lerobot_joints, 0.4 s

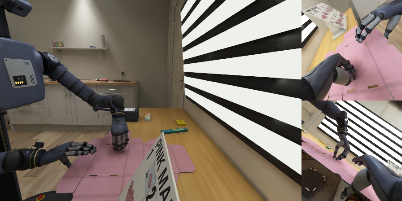R joints -7 43 -58 119 -81 -49 103, 395 -105 16, 74 19 -64, 62 16 77, 96, tips 15 -12 123, 21 106 124, 4 106 126, -13 107 121, -28 105 102. L joints 41 21 -53 92 60 -67 -26, 502 -6 18, 0 0 -100, -26 96 0, 3, tips 15 -38 124, 21 -56 125, 4 -56 125, -12 -56 122, -27 -59 109. Torso joints 655. Base. Camera 653 -605 376, 1 98 -22, 100 -1 2
{"right_j1.pos": -6.9, "right_j2.pos": 43.0, "right_j3.pos": -58.0, "right_j4.pos": 119.2, "right_j5.pos": -80.9, "right_j6.pos": -49.4, "right_j7.pos": 102.7, "right_grip.pos": 100, "right_thumb_x.pos": 15.1, "right_thumb_y.pos": -12.3, "right_thumb_z.pos": 123.0, "right_index_x.pos": 21.3, "right_index_y.pos": 105.7, "right_index_z.pos": 123.8, "right_middle_x.pos": 4.4, "right_middle_y.pos": 106.0, "right_middle_z.pos": 125.6, "right_ring_x.pos": -12.6, "right_ring_y.pos": 106.7, "right_ring_z.pos": 121.2, "right_little_x.pos": -28.5, "right_little_y.pos": 104.9, "right_little_z.pos": 101.9, "left_j1.pos": 40.7, "left_j2.pos": 20.8, "left_j3.pos": -53.1, "left_j4.pos": 91.6, "left_j5.pos": 59.7, "left_j6.pos": -67.5, "left_j7.pos": -25.7, "left_grip.pos": 3, "left_thumb_x.pos": 15.1, "left_thumb_y.pos": -37.6, "left_thumb_z.pos": 124.3, "left_index_x.pos": 21.0, "left_index_y.pos": -55.5, "left_index_z.pos": 125.4, "left_middle_x.pos": 4.3, "left_middle_y.pos": -56.4, "left_middle_z.pos": 124.9, "left_ring_x.pos": -12.3, "left_ring_y.pos": -56.5, "left_ring_z.pos": 121.6, "left_little_x.pos": -27.1, "left_little_y.pos": -58.6, "left_little_z.pos": 109.3, "t1.pos": 654.9, "forward.pos": 0.0, "left.pos": 0.0, "turn_left.pos": 0.0}

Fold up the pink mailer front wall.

{"right_j1.pos": -6.1, "right_j2.pos": 44.2, "right_j3.pos": -56.3, "right_j4.pos": 123.7, "right_j5.pos": -75.1, "right_j6.pos": -48.8, "right_j7.pos": 97.4, "right_grip.pos": 100, "right_thumb_x.pos": 15.1, "right_thumb_y.pos": -12.4, "right_thumb_z.pos": 123.5, "right_index_x.pos": 21.2, "right_index_y.pos": 105.6, "right_index_z.pos": 123.8, "right_middle_x.pos": 4.4, "right_middle_y.pos": 106.2, "right_middle_z.pos": 125.6, "right_ring_x.pos": -12.6, "right_ring_y.pos": 106.5, "right_ring_z.pos": 121.2, "right_little_x.pos": -28.4, "right_little_y.pos": 105.0, "right_little_z.pos": 102.1, "left_j1.pos": 40.4, "left_j2.pos": 20.8, "left_j3.pos": -53.2, "left_j4.pos": 91.1, "left_j5.pos": 59.7, "left_j6.pos": -67.1, "left_j7.pos": -26.1, "left_grip.pos": 4, "left_thumb_x.pos": 15.2, "left_thumb_y.pos": -37.5, "left_thumb_z.pos": 124.6, "left_index_x.pos": 21.0, "left_index_y.pos": -55.2, "left_index_z.pos": 125.3, "left_middle_x.pos": 4.3, "left_middle_y.pos": -55.8, "left_middle_z.pos": 125.0, "left_ring_x.pos": -12.3, "left_ring_y.pos": -56.4, "left_ring_z.pos": 121.6, "left_little_x.pos": -27.0, "left_little_y.pos": -58.6, "left_little_z.pos": 109.3, "t1.pos": 654.7, "forward.pos": -0.1, "left.pos": 0.0, "turn_left.pos": 0.0}
